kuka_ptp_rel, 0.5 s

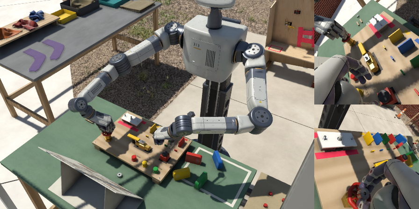R joints 73 27 -72 31 103 -104 -124, 607 -294 956, -1 0 -100, -63 78 0, 18, tips 15 30 124, 24 63 126, 6 63 125, -10 40 66, -21 39 60. L joints 65 29 -69 85 92 -67 -43, 550 30 992, 0 -1 -100, 0 100 -1, 41, tips 15 -19 124, 24 -75 126, 7 -74 125, -10 -40 66, -22 -39 60. Torso joints 788. Base. Camera 1294 532 2013, -61 -44 -65, -57 82 -3

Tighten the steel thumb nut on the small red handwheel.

R: PTP_REL {A1 -9.61, A2 21.21, A3 4.55, A4 35.85, A5 3.33, A6 34.69, A7 54.69}
R: GRIP(0.0)
R: SET_thumb({thumb_x 1.8, thumb_y 14.4, thumb_z -4.8})
R: SET_index({index_x -1.4, index_y -8.9, index_z -2.8})
R: SET_middle({middle_x 0.0, middle_y -7.1, middle_z -3.4})
R: SET_ring({ring_x 0.1, ring_y -0.1, ring_z -2.3})
R: SET_little({little_x 0.7, little_y 1.0, little_z -2.1})
L: PTP_REL {A1 -0.08, A2 0.08, A3 0.04, A4 -0.06, A5 0.08, A6 0.03, A7 -0.19}
L: GRIP(40.8)
